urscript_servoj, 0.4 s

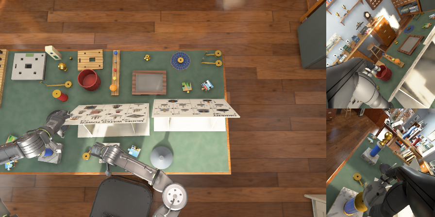R joints 85 22 -96 102 92 -46 -14, 434 77 1009, 0 0 -100, 0 100 0, 51, tips 13 7 105, 20 71 105, 6 71 105, -8 36 47, -18 35 43. L joints 96 60 -82 119 67 -81 59, 516 218 1158, 0 0 -100, -100 0 0, 81, tips 13 10 103, 18 -89 104, 3 -90 105, -11 -90 102, -24 -88 86. Torso joints 797. Base. Camera 510 -218 2115, 19 5 -98, 26 -97 0
servoj([1.4778, 0.3909, -1.6806, 1.7723, 1.5999, -0.8090, -0.2412]) # right
rq_move(94) # right
set_thumb([0.013, 0.007, 0.105]) # right
set_index([0.020, 0.071, 0.105]) # right
set_middle([0.006, 0.071, 0.105]) # right
set_ring([-0.008, 0.036, 0.047]) # right
set_little([-0.018, 0.035, 0.043]) # right
servoj([1.6778, 1.0483, -1.4297, 2.0728, 1.1771, -1.4135, 1.0375]) # left
rq_move(0) # left
set_thumb([0.013, 0.010, 0.103]) # left
set_index([0.018, -0.089, 0.104]) # left
set_middle([0.003, -0.090, 0.105]) # left
set_ring([-0.011, -0.090, 0.102]) # left
set_little([-0.024, -0.088, 0.086]) # left
set_torso([0.797])
set_base([0.000, 0.000, 0.0000])

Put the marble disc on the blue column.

servoj([1.4676, 0.3832, -1.6890, 1.7586, 1.5896, -0.8074, -0.2462]) # right
rq_move(141) # right
set_thumb([0.015, 0.030, 0.102]) # right
set_index([0.019, 0.059, 0.104]) # right
set_middle([0.005, 0.059, 0.103]) # right
set_base([0.000, 0.000, 0.0001])
